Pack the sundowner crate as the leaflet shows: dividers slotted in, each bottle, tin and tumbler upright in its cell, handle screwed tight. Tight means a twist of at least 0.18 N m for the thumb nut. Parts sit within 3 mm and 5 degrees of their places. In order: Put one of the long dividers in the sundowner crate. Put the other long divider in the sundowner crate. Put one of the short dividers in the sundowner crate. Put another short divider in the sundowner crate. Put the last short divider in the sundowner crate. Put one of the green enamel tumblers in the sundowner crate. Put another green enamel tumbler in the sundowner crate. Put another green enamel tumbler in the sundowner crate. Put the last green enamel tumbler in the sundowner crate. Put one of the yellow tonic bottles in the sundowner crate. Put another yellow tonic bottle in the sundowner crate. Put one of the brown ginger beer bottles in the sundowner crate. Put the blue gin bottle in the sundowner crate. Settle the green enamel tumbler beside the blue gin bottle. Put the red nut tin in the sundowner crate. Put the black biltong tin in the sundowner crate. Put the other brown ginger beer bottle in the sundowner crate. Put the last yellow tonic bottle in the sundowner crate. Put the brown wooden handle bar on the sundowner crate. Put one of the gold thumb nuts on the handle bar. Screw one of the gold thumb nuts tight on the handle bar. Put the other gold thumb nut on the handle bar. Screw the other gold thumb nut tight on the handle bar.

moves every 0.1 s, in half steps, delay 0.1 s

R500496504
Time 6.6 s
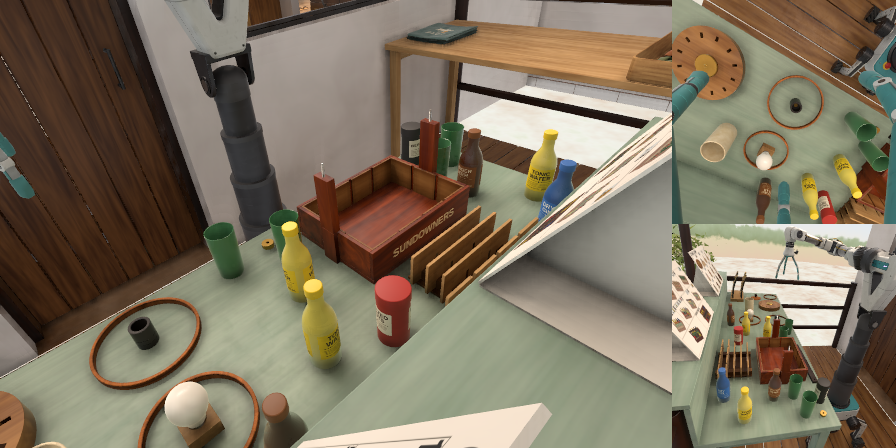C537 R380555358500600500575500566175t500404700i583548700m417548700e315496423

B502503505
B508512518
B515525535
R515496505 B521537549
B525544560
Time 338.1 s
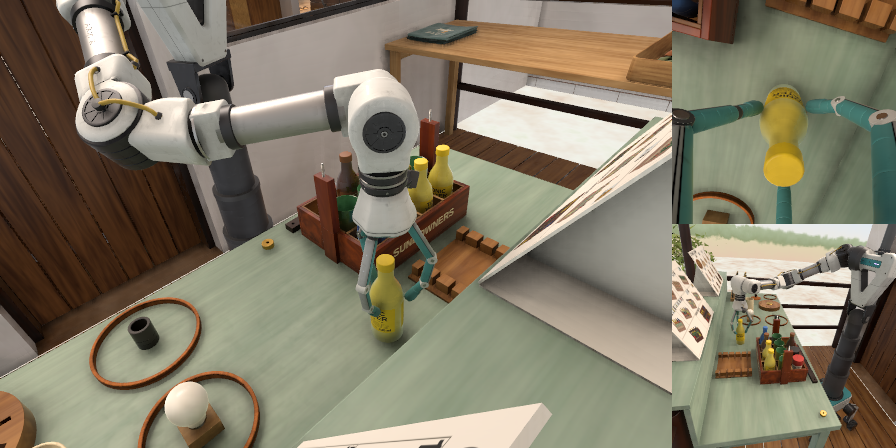C537 R509619359500600500545500411052t500468700i528516700m472516700e421550385

Rt500499500i499500500m501500500
R499492503t500509498i490494497m510494497
R499486503t500519495i479488493m521488493
R499478503t500524493i471483490m529483489e502486492
R499470503
R499466503
R499464503
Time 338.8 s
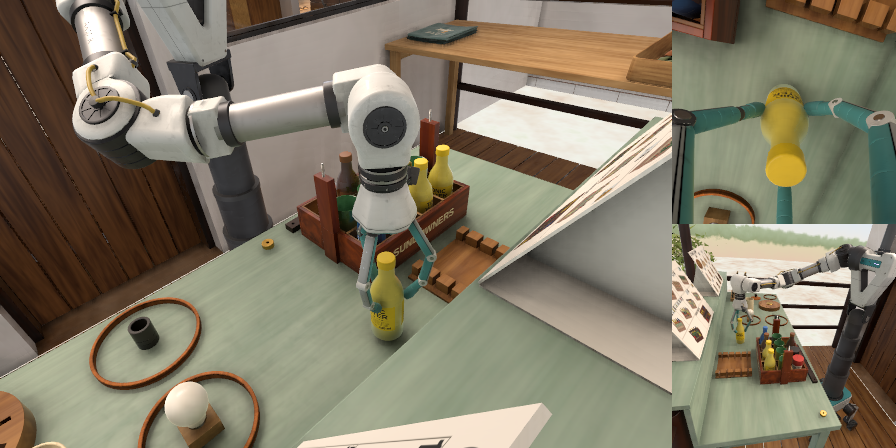C537 R509617358500600500545500411048t500471699i526516699m474516699e421549384

R499468503
R499474503
hold
R499488503
hold
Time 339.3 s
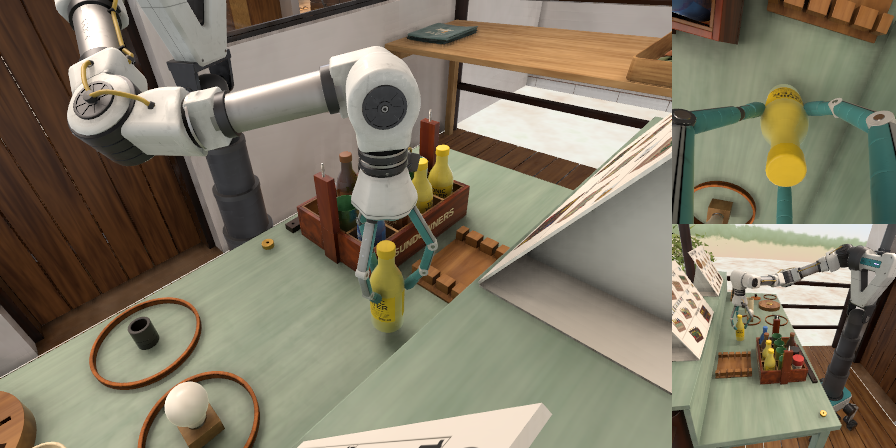C537 R510612358500600499545500411047t500471699i526516699m474516699e421547383

hold
hold
R499480506
R499462506
R499436506
R499420506
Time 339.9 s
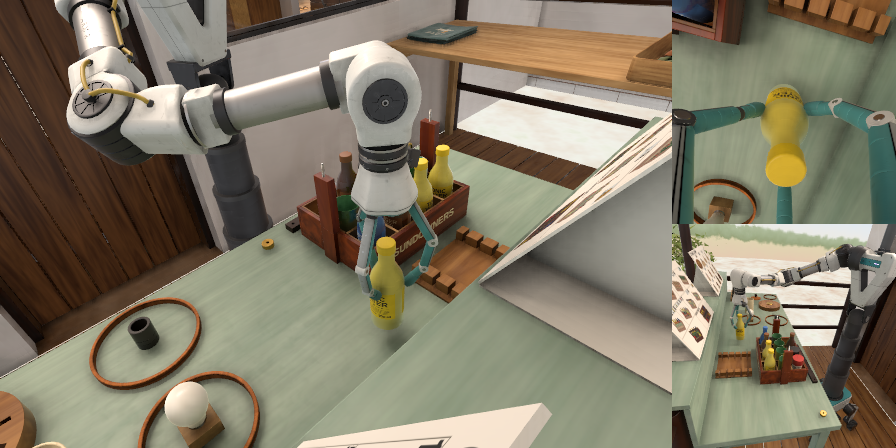C537 R510609359500600500545500411047t500471699i526516699m474516699e421546383

R499410506
R498408508e506456480
R501406516e502440473
R503408524e500428469
R506412536e502426473
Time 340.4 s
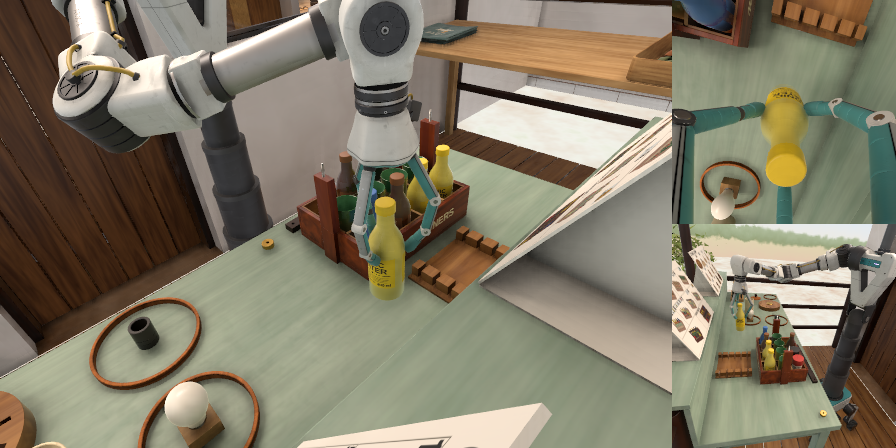C537 R510592360500600499545499411047t500471699i526516699m474516699e422539379

R509416549e504428476
R512422561e507430481
R513428572e510432487
R514434576e512432488
R510440578e511432491
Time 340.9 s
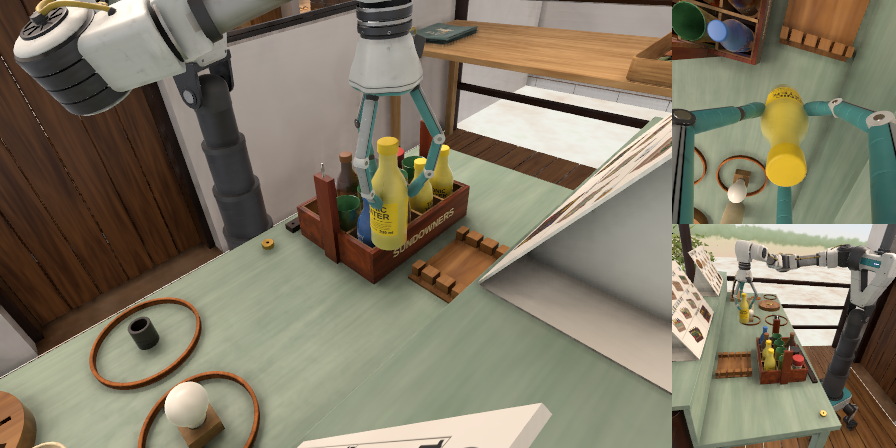C537 R512575370500600499545499411047t500471699i526516699m474516699e423523374

R504450582e507444493
R498456588
R489470593e502466496
R483478595e498470497
R476484595
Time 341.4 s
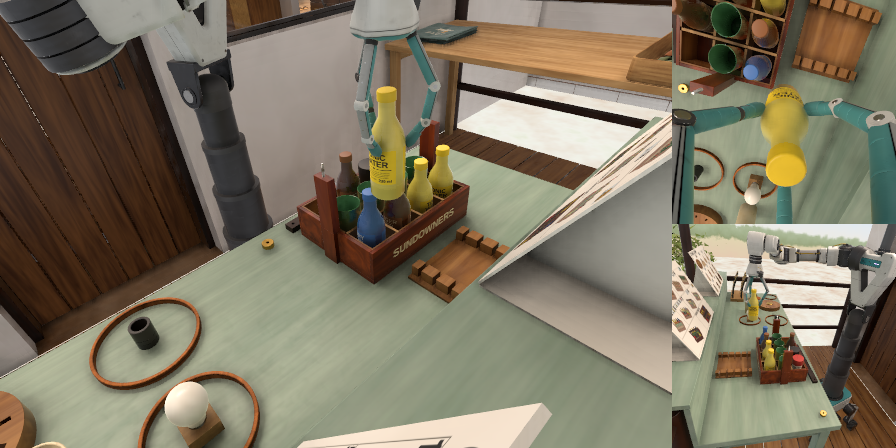C537 R513565386500600499545499411047t500471698i526516699m474516699e425512373

R473488597
R468494593t500521495i471484490m529483490
R462496587
R456498577
R450498571e484500493
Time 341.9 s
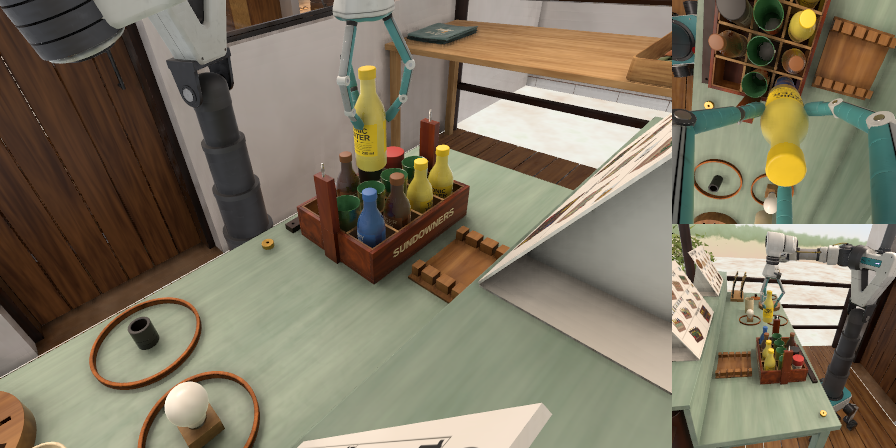C537 R507564408500600499545499411047t500471699i526516699m474516699e425510373

R445500567
R442500566
R441506560
R443514552
R447526540
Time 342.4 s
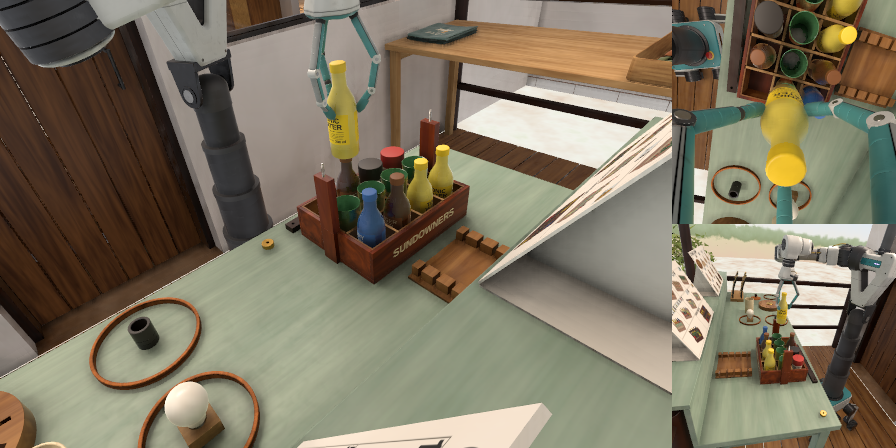C537 R495565422500600499545499411047t500471699i526517699m474516699e422510372

R451536530
R455546523i472482490m529484490
R463550516
R472550512
R484548508
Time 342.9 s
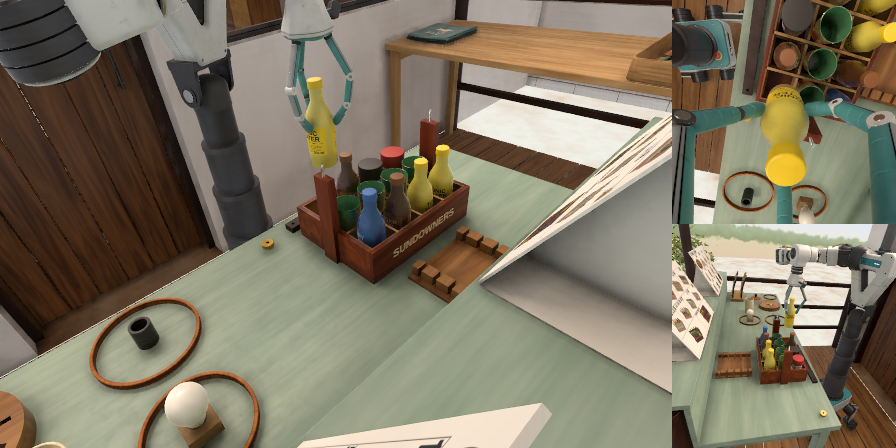C537 R485574428500600499545499411047t500471699i526516699m474516699e416515371

R491546505
R496546505
R498544504
R499542503e488516500
R500544504
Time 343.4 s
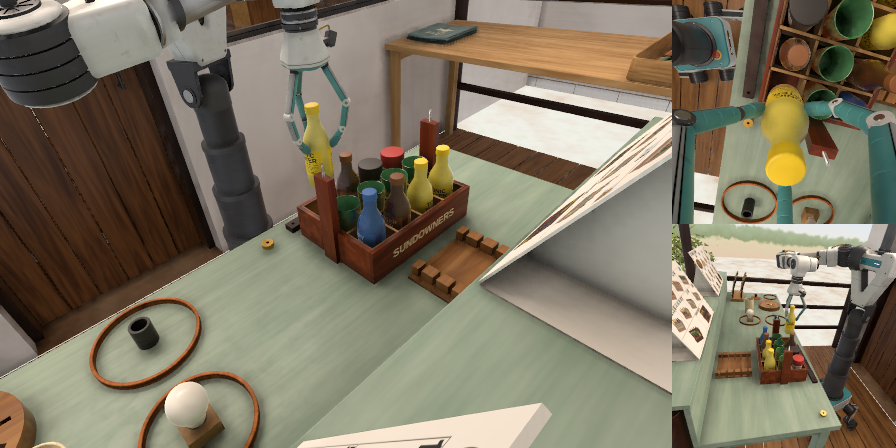C537 R482585429500600500545500411047t500471699i526516699m475516699e414521371

R499544503
R498538504
R498526504
R498514504
hold
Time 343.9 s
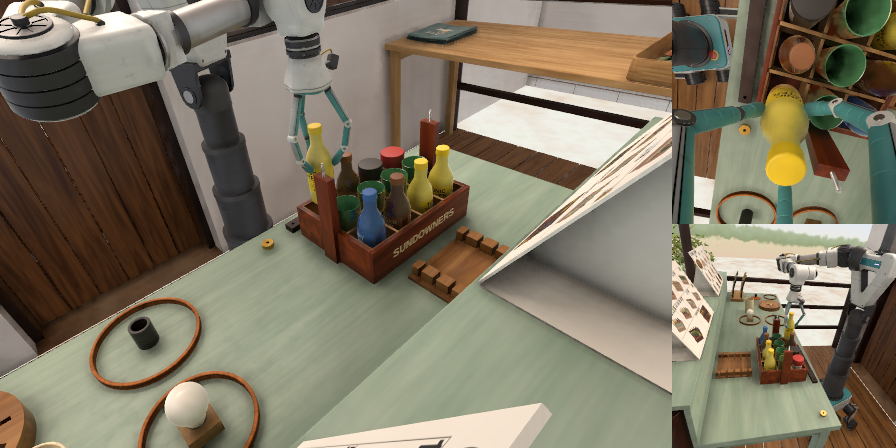C537 R482595429500600500545500411047t500471699i526516699m475516699e413525372

hold
hold
R499498503
R499502506i471484490m528483490
R499510506
R499516506
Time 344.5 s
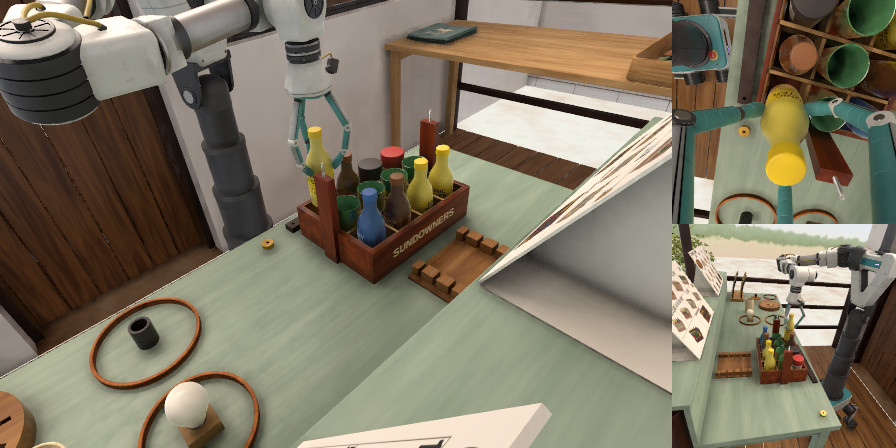C537 R482596429500600500545500411047t500471699i526516699m475516699e412526372

R500522504
R499526506
R500530504
R500532504
R499538503
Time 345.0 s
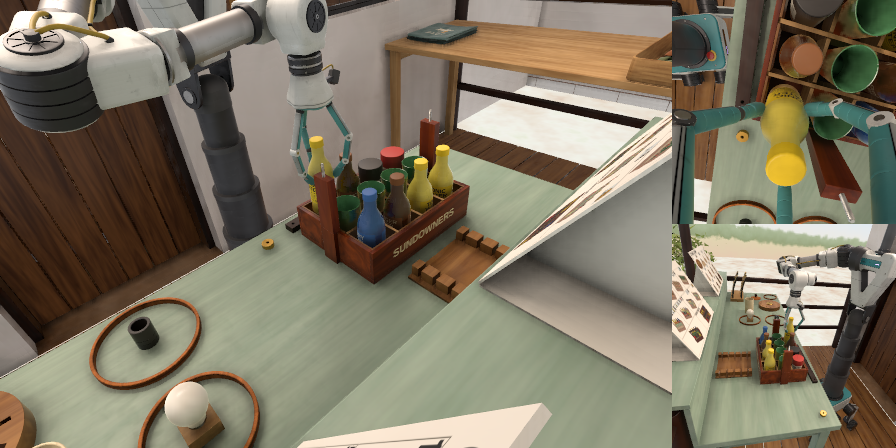C537 R482601429500600500545500411047t500471699i526517699m474516699e412529373

R498542501
R498544501
R497542502e489512502
R498534501
R498524501
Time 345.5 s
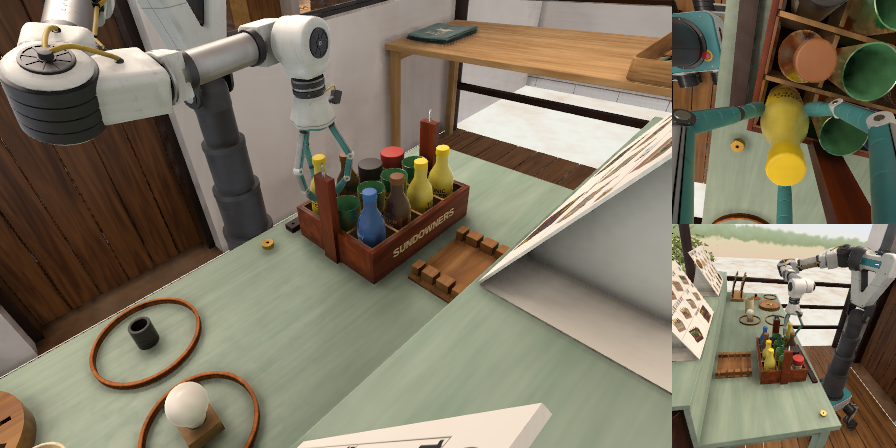C537 R482612429500600500545500411047t500471699i526517699m474516699e411534374

R499514503
R500508504i472482490m529484490
hold
hold
hold
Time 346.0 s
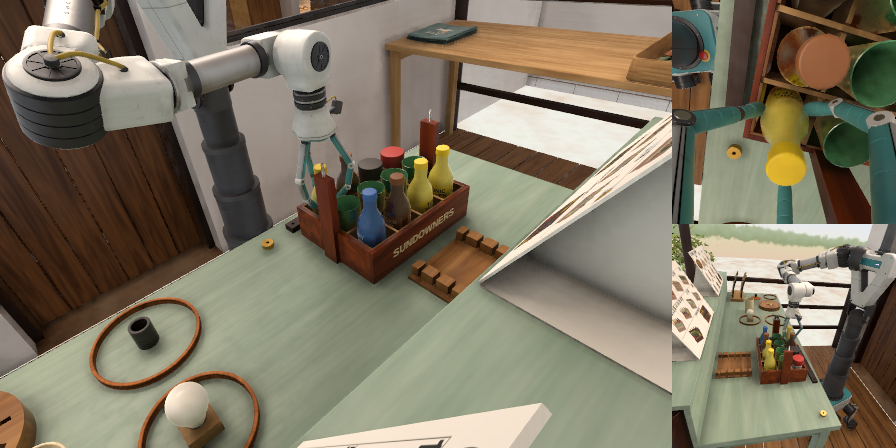C537 R483616429500600500545500411047t500471699i526516699m475516699e411535374

R499498503t500515496i478487493m522487493
Rt500505499i492495498m507496498
Rt500499500i501500500m499500500
Rt500499500i501501500m499501500
Rt500499500i502501500m499501500
Rt500498500i502501500m499501500
Rt500495500i505502500m495503500
Rt500492500i506503500m493503500
hold
Ri503501500m497501500
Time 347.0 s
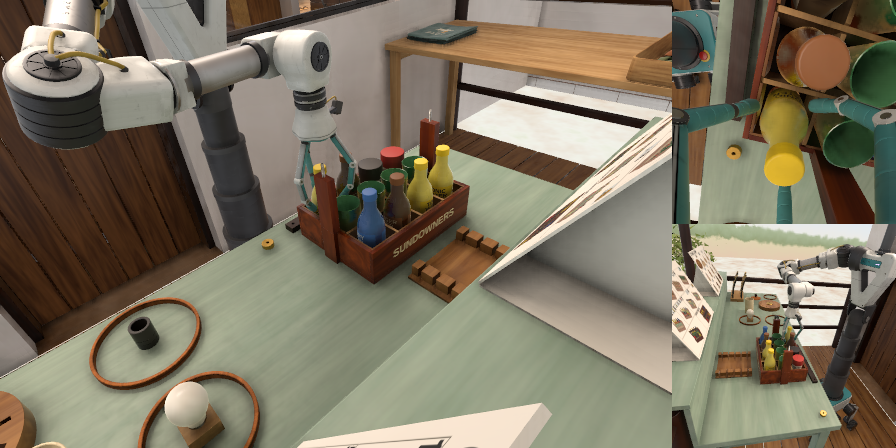C537 R483616429500600500545500411064t500462699i533520699m467520699e411535374

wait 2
R499492503t500500501
R499486503
R499478503
R499472503
R499468503
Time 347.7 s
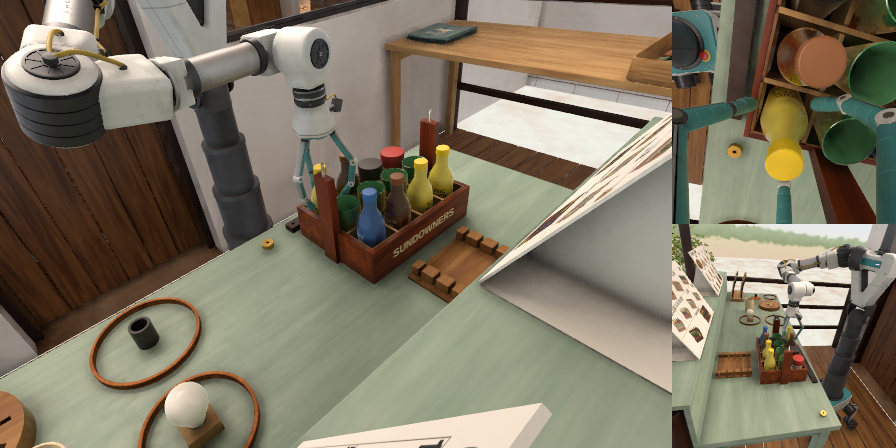C537 R483615429500600499545500411067t500460700i535520699m465520699e411534374

R499466503
R498454504
R498440504
R500426504
R500420504
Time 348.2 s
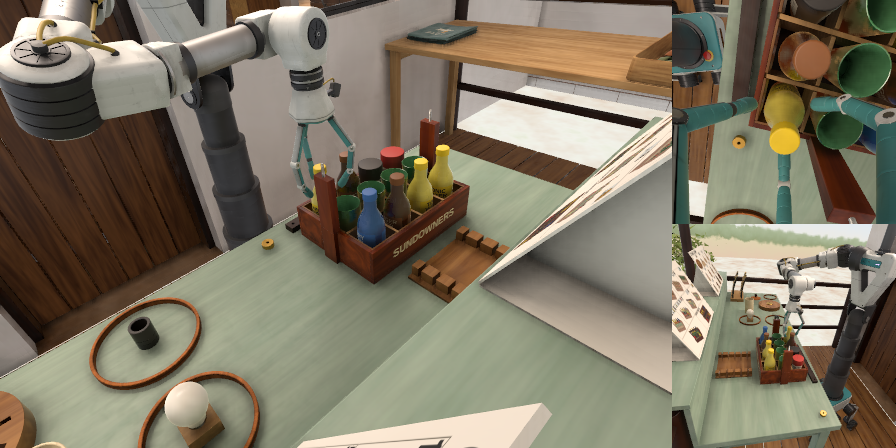C537 R483606429500600499545499411067t500460700i535520699m465520699e411531373

R501416506e505456490
R498418513
R502434538498492501500
R506458567497484499500
R512478589496478498500
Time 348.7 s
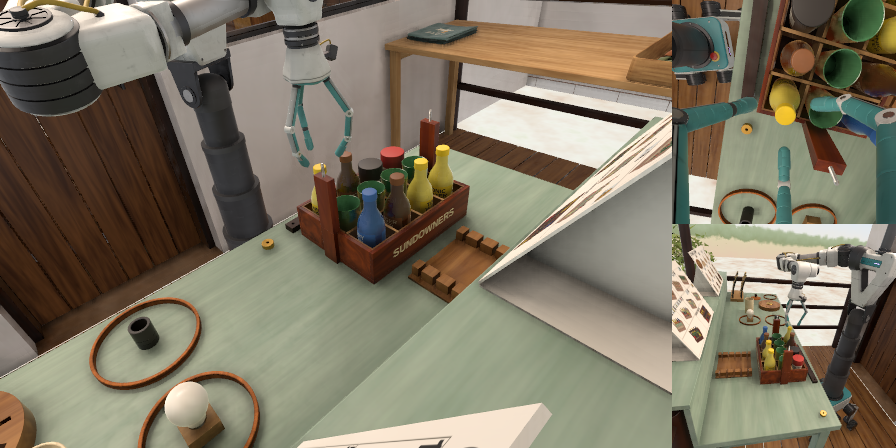C537 R483589431500600499546499411067t500460700i535520699m465520699e415523372

R513492598496476498500t500497500i503501500m498501500
R512504600496476498500t500496500i504502500m497502500
R510514600497476499500t500498500i502501500m498501500e576520540
R506526597497478499500t500494500i505503500m494503500
R506536590499482498500t500497500i502502500m497501500
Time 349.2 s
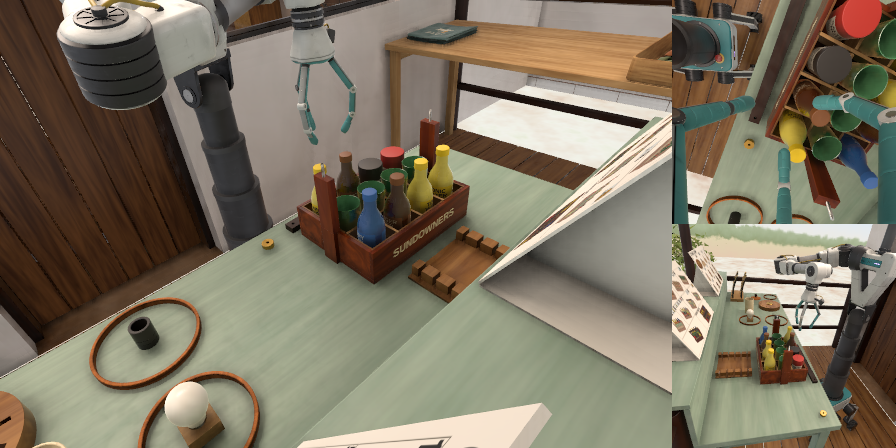C537 R486588451502600497561496421074t500457700i538521699m463522699e433526380

R503552573499486498500t500493500i507504500m493504500
R503568555499490498500t500498500i502501500m498501500
R503582531t500493500i506503500m494504500
R503590512t500498500i502501500m498501500
R503590501t500493500i507504500m493504500e476538503
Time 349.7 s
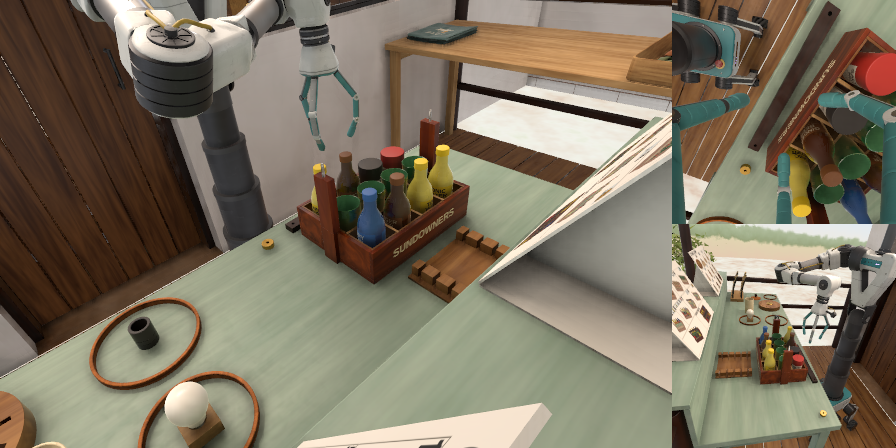C537 R487600465503600495568495427087t500450700i543525699m457525699e443535389

R502584496t500490500i509505500m491505500
R501576497
R500566500
R498554501
R500538500
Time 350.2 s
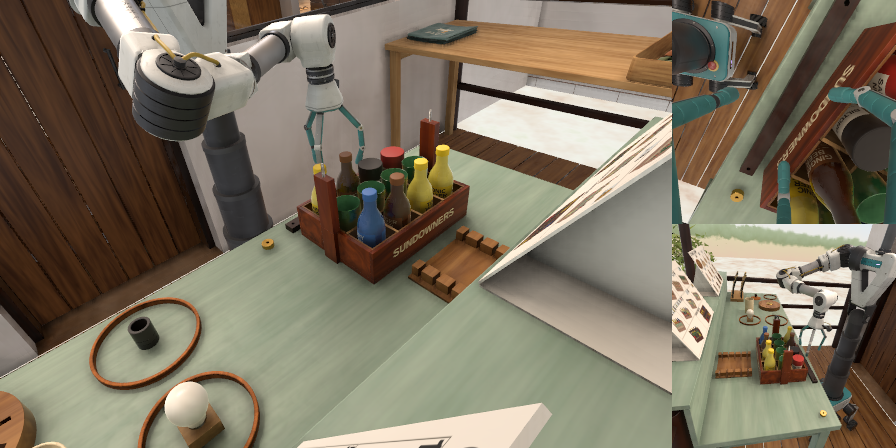C537 R487619465503600496569495427111t500438700i553531699m446531699e439544390

R498522501
R500508500
hold
hold
hold
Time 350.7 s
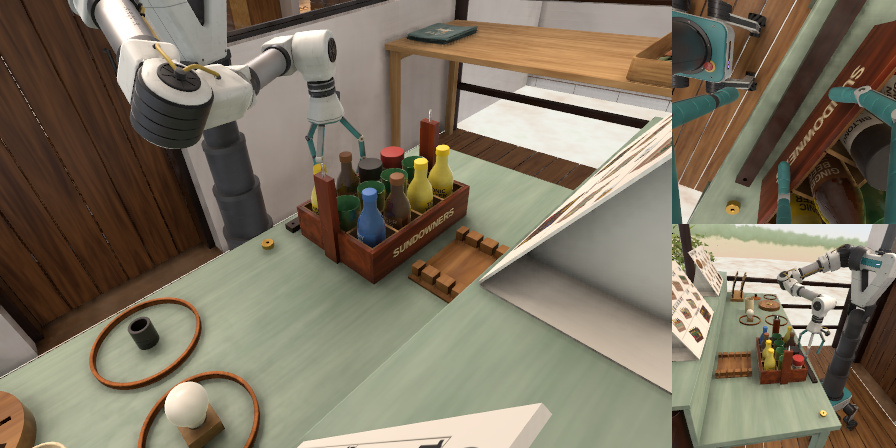C537 R488624464503600496569495427112t500437700i554531699m446531699e437546391

hold
R500502504
R500508507
R501516509500498500500
R501520509
R501524506
R500524504
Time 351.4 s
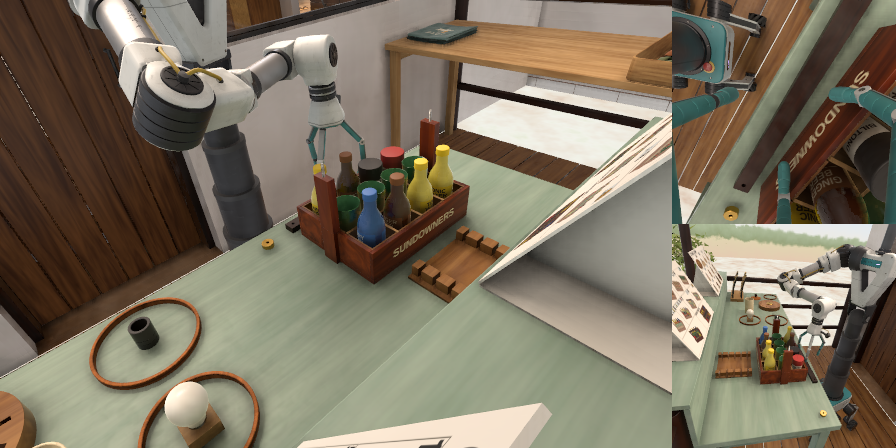C537 R488627465503600496569495428112t500437700i554531699m446531699e437547392

R501524502
R499524503
R499524503e496504500
R499524503
R501522502
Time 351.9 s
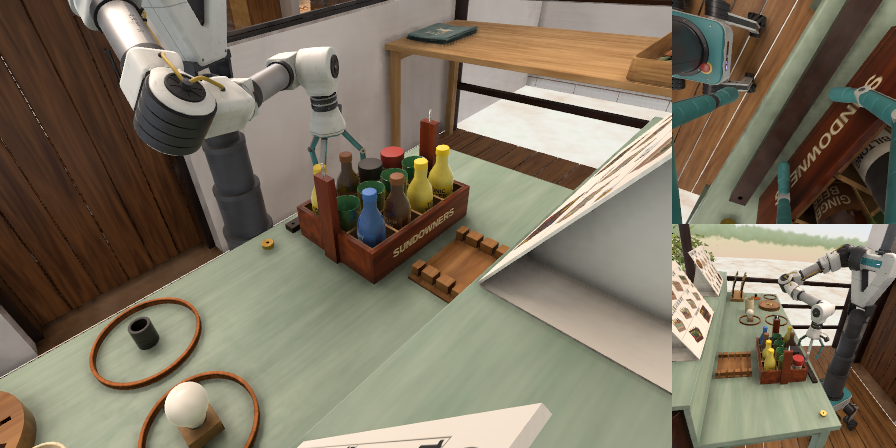C537 R488633465503600496569495428112t500437700i554531699m446531699e436550393

R498522501
R500520500
R500514500
hold
R499502503
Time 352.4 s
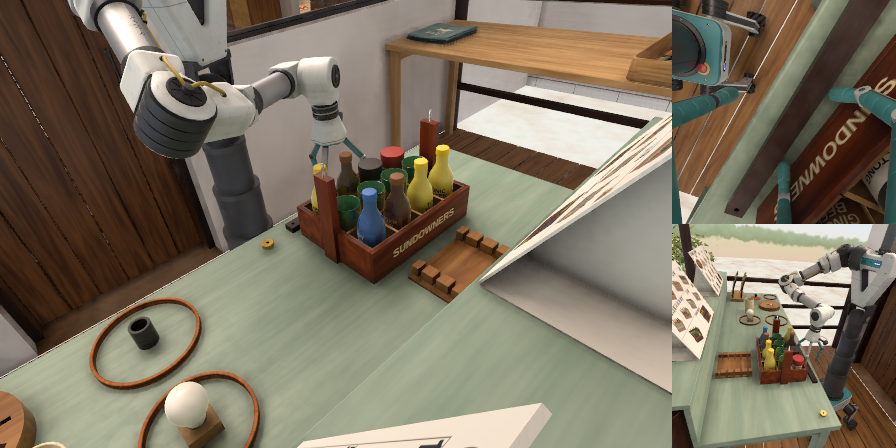C537 R488637465503600496569495428112t500437700i554531699m446531699e436551394

hold
Rt500504500i495497500m504497500
hold
Rt500504500m504498500
Rt500503500i496498500m504498500
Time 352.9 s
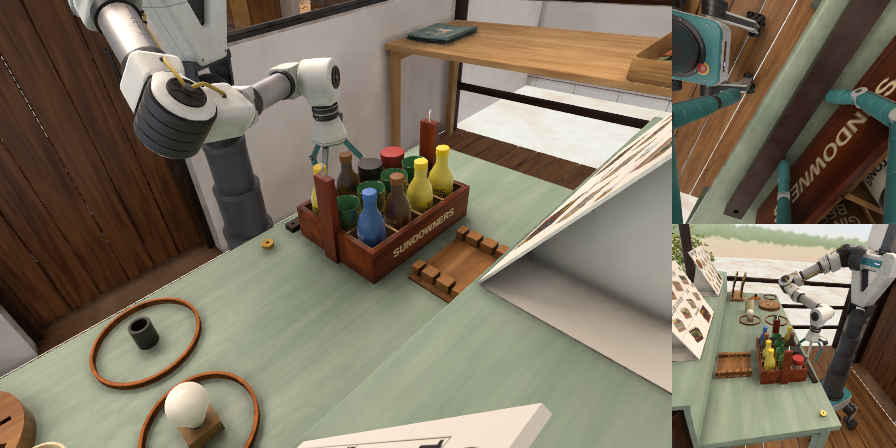C537 R488638465503600496569495428104t500441700i550528699m449529699e436552394

Rt500509500i488494500m512493500
Rt500514499i482490499m518489499
Rt500522497i473484496m527484496
Rt500499500i505502500m496502500
Ri514507502
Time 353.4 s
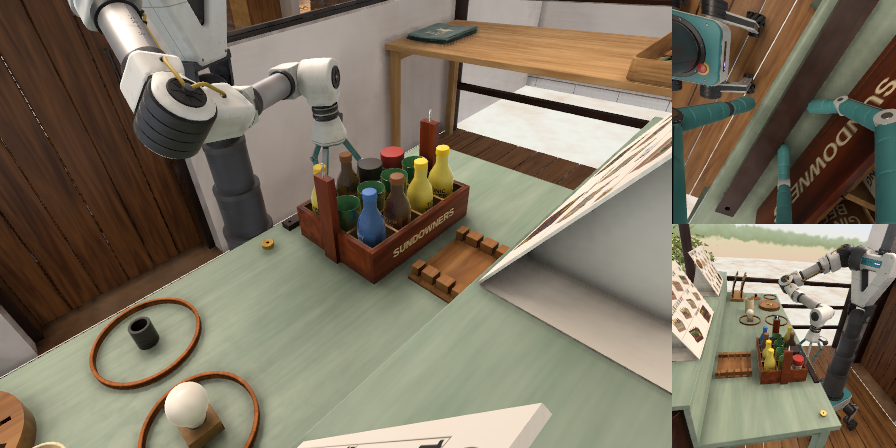C537 R488638465503600496569495428054t500461698i526516697m473516697e436552394

hold
Ri505503500
hold
Rt500505500i496498500m504498500
R500498500i496498500
R502498499t500510500i491495500m509495500
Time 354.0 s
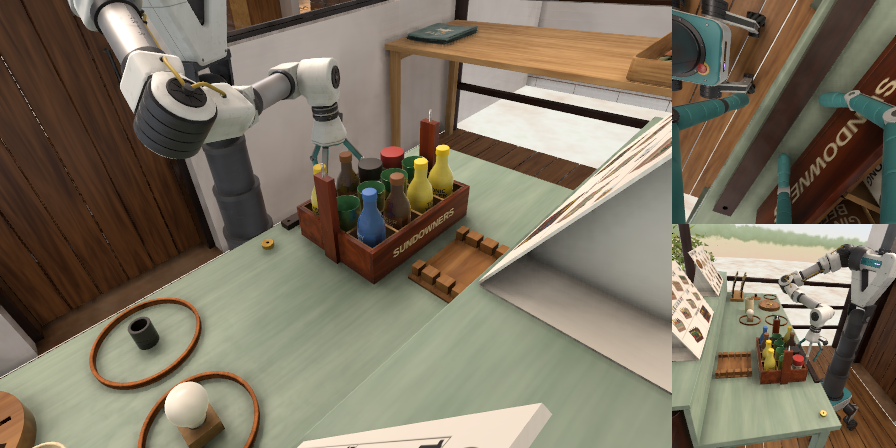C537 R488638465503600496569495428087t500450700i543525699m457525699e436552394

Rt500504500i495497500m505497500
R503500501t500511498i486492498m514492498
Rt500503500i498499500m502499500
R503498501t500507500i495497500m504497500
Rt500509501i497498501m502499501
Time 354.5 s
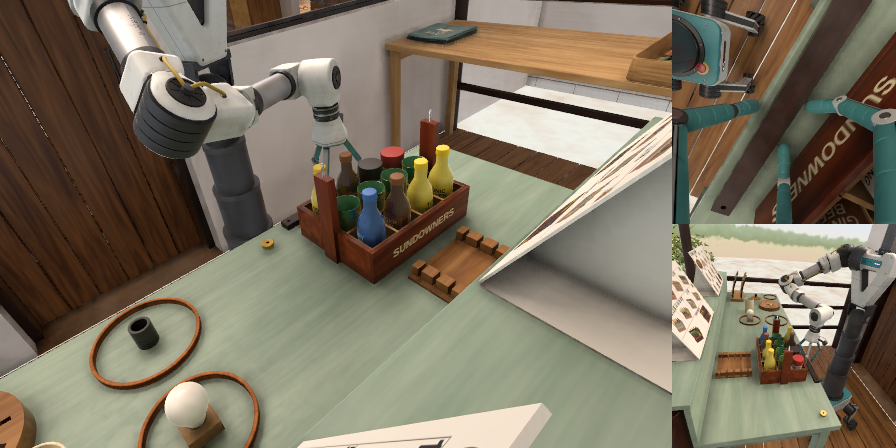C537 R489638464503600496569495428057t500464698i530517698m471517698e436551394

Rt500511500i491495500m509495500
Rt500512500i490494500m510495500
Rt500499500i491495500m509495500
Rt500505498i494496498m505497498
Rt500516494i484489493m515490494
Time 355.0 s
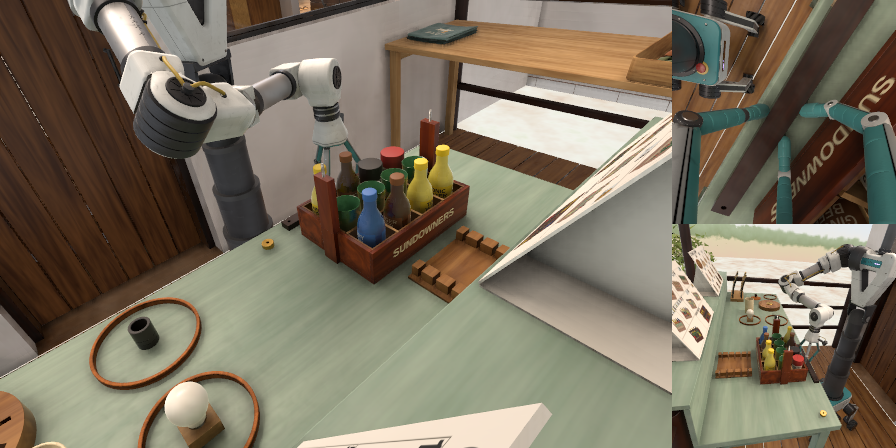C537 R489638464503600496569495428037t500474700i521513700m479513699e436551394

Rt500527491i473484487m526484488
Rt500526491i475483488m525484489
Rt500530490i482482491m518482491
Rt500531490i490481495m510482494
Rt500529491i492480495m509481494
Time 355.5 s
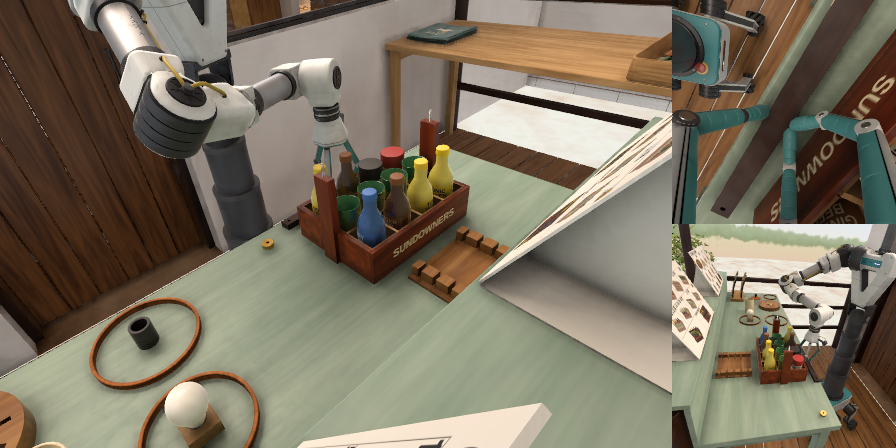C537 R489638464503600496569495428019t500476698i505511694m495511694e436551394

Rt500528491i493480494m508480494
Rt500527492i496480495m506481495
R501496502t500525493i499481497m502482497
R501492502t500525493i501482497m500483497
R501488502t500524493i502483498m498484498
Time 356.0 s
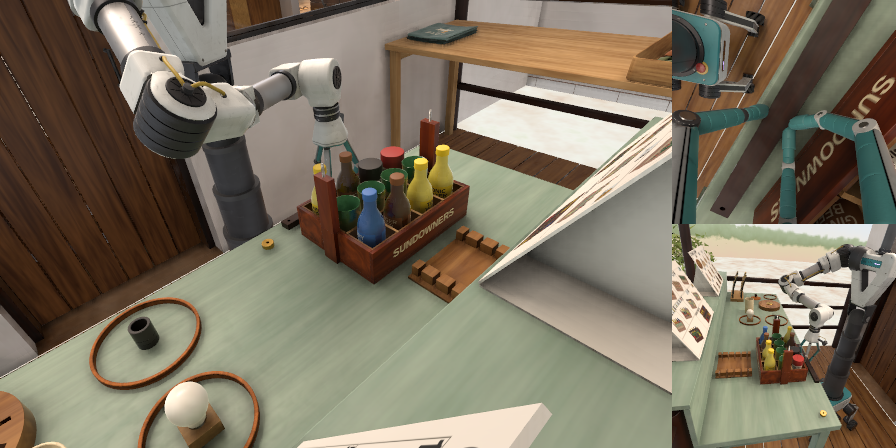C537 R489638464503600496569495428019t500475699i505510695m494510695e436551394

R499484503t500524493i504484498m496485498
R498480501t500522494i494491496m506491496
R498476501501500502500t500521494m506492496
R501472502505500504500i495491497m505491497
R501468502506502506500t500519495i496489497m504490497
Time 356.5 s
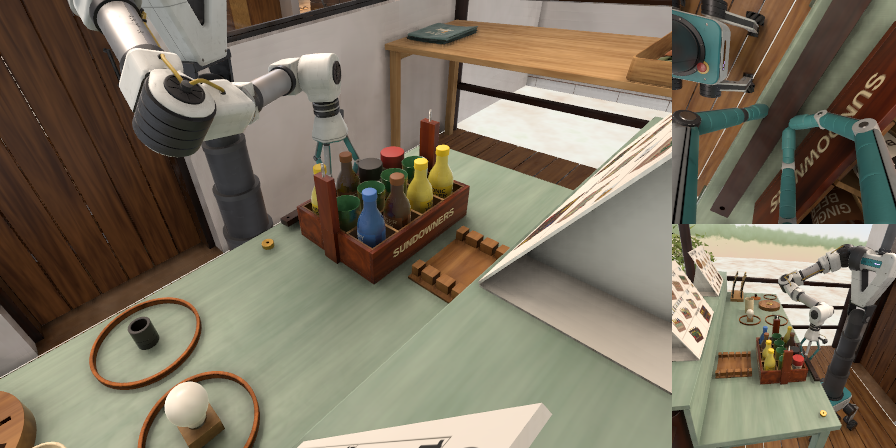C537 R489635464503600496569495428019t500475699i505510695m494510695e436550393

R501464502509502506500i497489497m503490497
R501464502508502509500i497490498
R501466502507500507500e503476486
R501472502506500506500t500518496i498490498m503490498
R498480501505500504500t500517496m502490498
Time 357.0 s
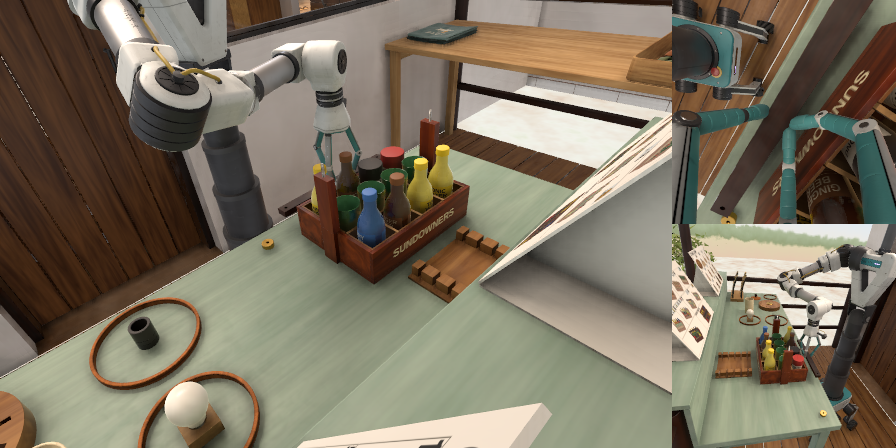C537 R489629464499600501568502427020t500475699i505511695m494511695e436546391

R498488501
Rt500516495i500490498m501491498
Rt500515496i501491499m500492499
Ri502491499m499492499
hold
